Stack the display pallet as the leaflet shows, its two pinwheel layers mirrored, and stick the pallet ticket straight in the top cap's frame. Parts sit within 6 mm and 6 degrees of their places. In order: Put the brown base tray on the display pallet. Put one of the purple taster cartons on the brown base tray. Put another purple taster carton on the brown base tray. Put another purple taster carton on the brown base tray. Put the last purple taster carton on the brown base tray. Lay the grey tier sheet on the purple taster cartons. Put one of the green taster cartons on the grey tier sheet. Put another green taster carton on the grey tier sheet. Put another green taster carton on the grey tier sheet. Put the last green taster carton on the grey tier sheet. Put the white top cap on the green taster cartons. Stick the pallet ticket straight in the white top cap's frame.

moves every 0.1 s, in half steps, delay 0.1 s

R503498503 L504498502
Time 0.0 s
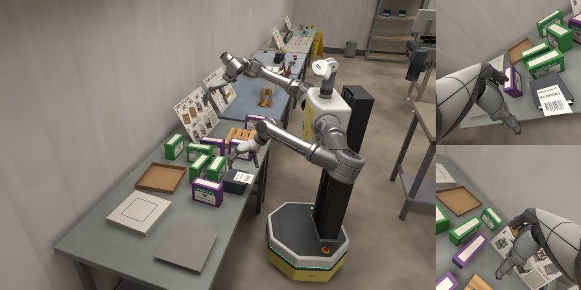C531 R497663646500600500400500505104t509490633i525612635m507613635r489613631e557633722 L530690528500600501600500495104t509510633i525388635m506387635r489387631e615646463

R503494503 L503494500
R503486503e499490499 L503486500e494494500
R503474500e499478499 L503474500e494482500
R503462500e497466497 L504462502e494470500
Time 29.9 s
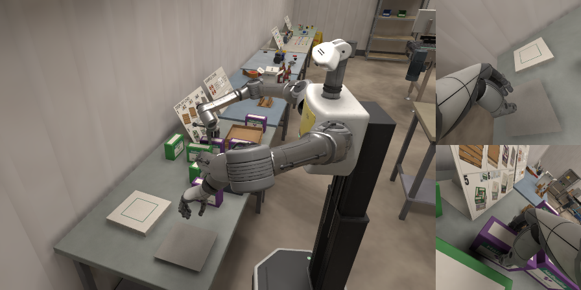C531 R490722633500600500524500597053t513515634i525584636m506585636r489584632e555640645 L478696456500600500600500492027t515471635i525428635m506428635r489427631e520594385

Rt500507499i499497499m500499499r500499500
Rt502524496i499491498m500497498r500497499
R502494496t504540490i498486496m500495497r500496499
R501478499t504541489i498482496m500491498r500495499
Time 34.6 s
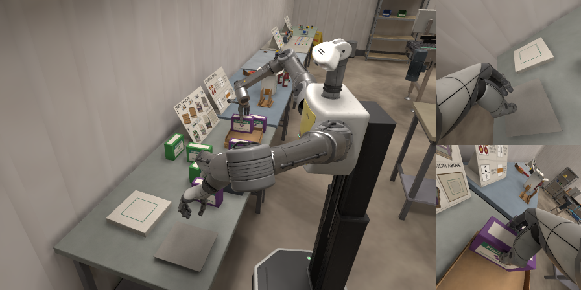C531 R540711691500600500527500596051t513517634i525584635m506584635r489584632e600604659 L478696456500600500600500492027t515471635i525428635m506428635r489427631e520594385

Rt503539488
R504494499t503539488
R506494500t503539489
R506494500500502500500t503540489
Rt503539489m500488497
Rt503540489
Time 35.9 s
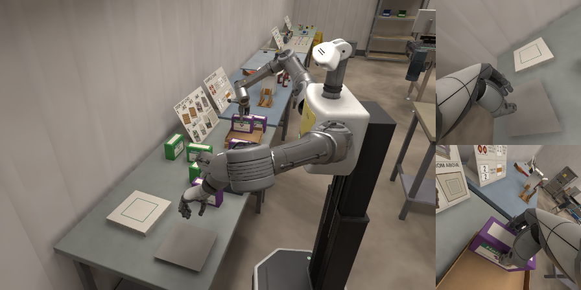C531 R540711692500600500528500596055t513514634i526585636m507585635r489585632e600604659 L478696456500600500600500492027t515471635i525428635m506428635r489427631e520594385

Rt500500499i500501500m500501500
R504486496t499496500i500505500m500505500r500505500
R503468497t499492499i499509499m500509499r500507500
R504442502t499493500i499509500m500510500r500508500
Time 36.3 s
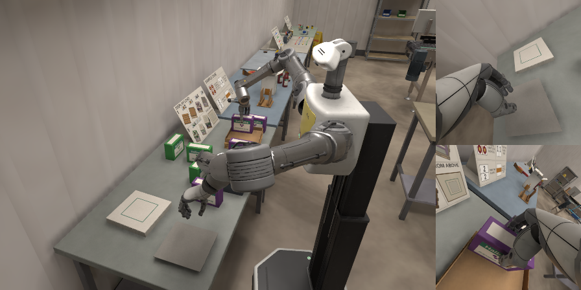C531 R541708691500600500528500596064t512511634i525590636m507590635r489590632e601602659 L478696456500600500600500492027t515471635i525428635m506428635r489427631e520594385

R508420506t500497500i500504500m500505500
R529424522500502500500m499500500r500501500
R559450546500506500500t500501500i500498500m500497500
R583484568500510500500t500501500m500498500
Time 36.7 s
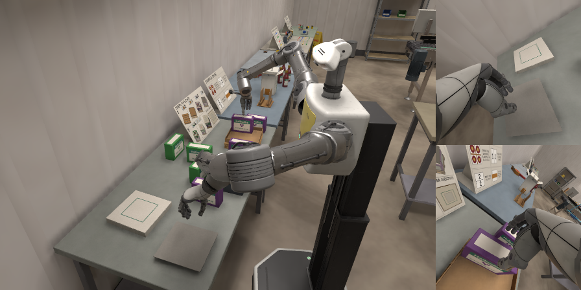C531 R549695698500600500530500595070t512508634i525594636m507594635r489594632e607591656 L478696456500600500600500492027t515471635i525428635m506428635r489427631e520594385

R591510579500512500500
R581528572500510500500
R566544556500508500500
R544548535
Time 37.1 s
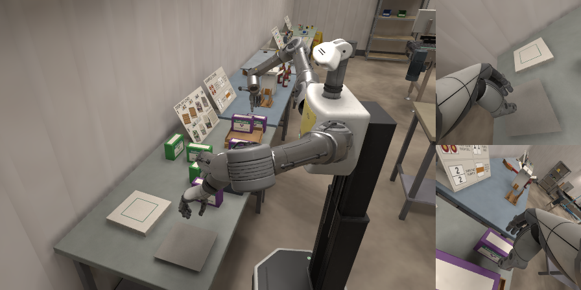C531 R564702712500600499537501593069t512508634i525593636m507594635r489594632e609590656 L478696457500600500600500492027t515471635i525428635m506428635r489427631e520594385

R522546515501502501500
R508530503
R503514497
hold
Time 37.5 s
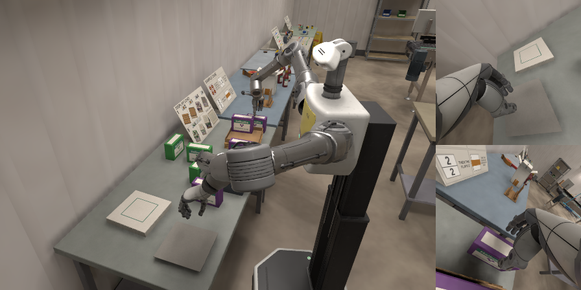C531 R565708714500600499537501593069t512508634i525593636m507594635r489594632e608594657 L478696456500600500600500492027t515471635i525428635m506428635r489427631e520594385

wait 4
R501498499
hold
R501498499
hold
hold
R503516500
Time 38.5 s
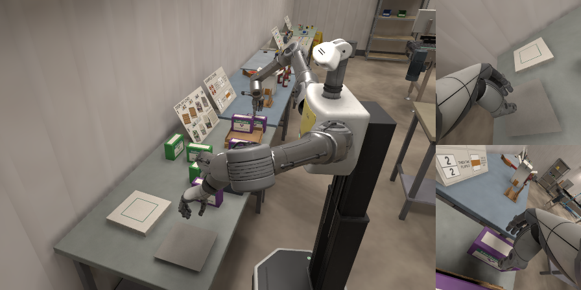C531 R565708714500600500537500593069t512508634i525593636m507594635r489594632e608595657 L478696456500600500600500492027t515471635i525428635m506428635r489427631e520594385

R506536503
R504550502
R504550502
R503546497
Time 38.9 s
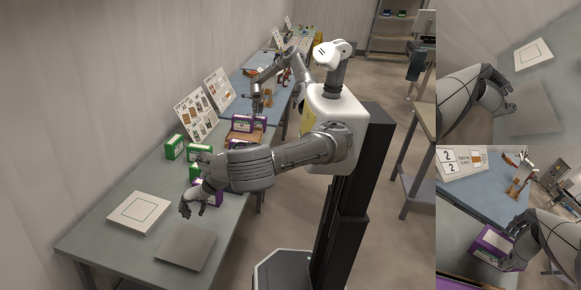C531 R565717715500600499537501593069t512508634i525593636m507594635r489594632e606602659 L478696456500600500600500492027t515471635i525428635m506428635r489427631e520594385

R503536497
R503518497
hold
R501496499
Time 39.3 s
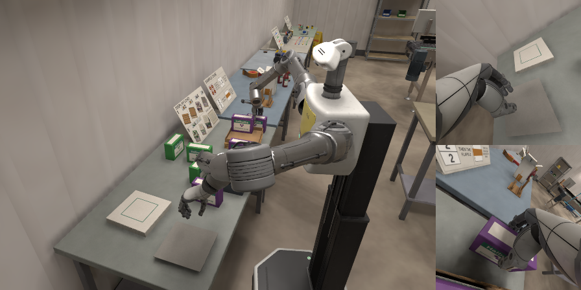C531 R566723715500600500537500593069t512508634i525593636m507594635r489594632e605606660 L478696456500600500600500492027t515471635i525428635m506428635r489427631e520594385

hold
Rt500502500i500499500m500498500r500499500
Rt501506500i500495500m500495500r500495500
R501496499t501509500i500492500m500492500r500492500
Rt502510500i500490500m500490500r500490500
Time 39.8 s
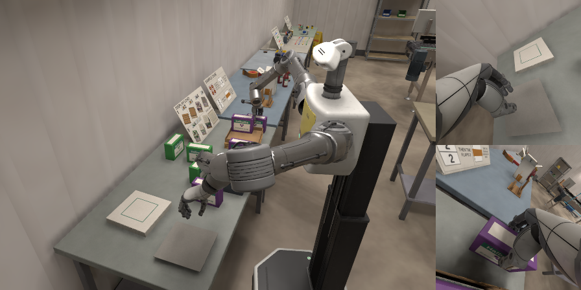C531 R566723715500600500537500593060t512513634i525589636m507589635r489590632e605606660 L478696456500600500600500492027t515471635i525428635m506428635r489427631e520594385

R503496497t500501500i500489500m500489500r500489500
Rt500498500i500489500m500489500r500489500
Rt500507499i500497499m500499499r500499499
Rt502526496i499492498m500498498r500497499
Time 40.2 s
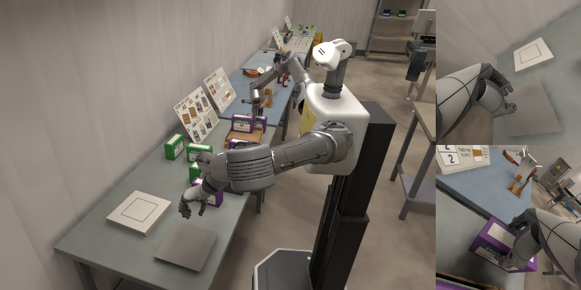C531 R566722715500600500537500593054t512511634i525581636m507581635r489581632e605605660 L478696457500600500600500492027t515471635i525428635m506428635r489427631e520594385

R503492494t504541491i498486497m500496498r500498499
R503476497t504542490i498482496m499491498
R503452500t504541489i498478495m499488497r500495499
R501414501500502500500t504540489i499476494m499486496
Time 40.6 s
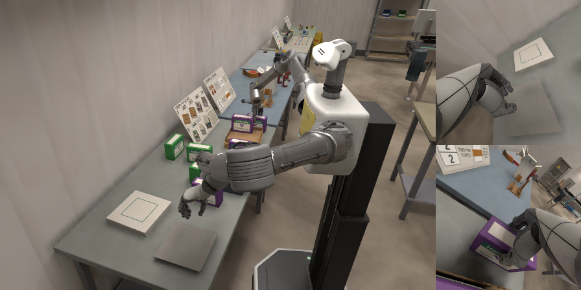C531 R566718715500600500537500593051t513516634i524583636m506584635r488583632e606603659 L478696457500600500600500492027t515471635i525428635m506428635r489427631e520594385

R502378496501504499500t504540488
R500360486501512499500t504540488r500494499
R498360472500522500500t504540489
R501374458497538500500t504540489
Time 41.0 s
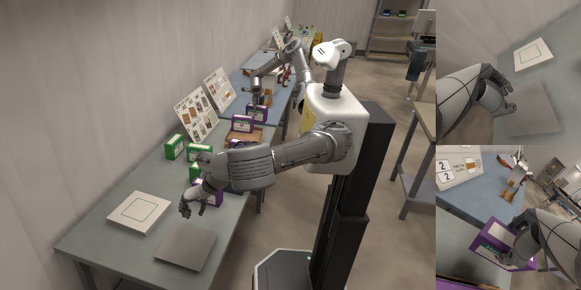C531 R566695712500600501545499589051t513516634i525583636m506583635r488583632e611586655 L478696456500600500600500492027t515471635i525428635m506428635r489427631e521594385

R502390449497554500500t504540489
R503420442499562499500t504541489
R503446436499566499500t504541489m500487497
R502466435497566500500t504541489
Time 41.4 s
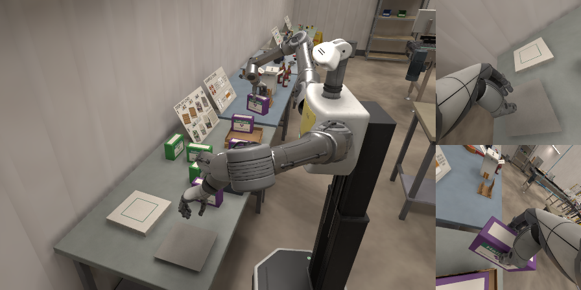C531 R566679702500600501577500564051t513516634i526583636m506583635r488583632e612581652 L478696456500600500600500492027t515471635i525428635m506428635r489427631e520594385

R502472435497566500500t504541488
R503472436499568499500t504541488
R506472437499568499500t504541488
R506474437497568500500t504541488
